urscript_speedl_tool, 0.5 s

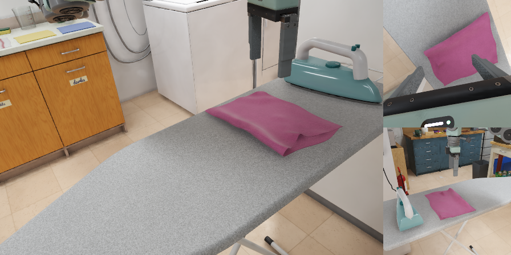R 143 235 607, 0 100 0, -30 0 95, 110. Base. Camera 1302, -5 54 84, 100 10 0

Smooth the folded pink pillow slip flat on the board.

halt
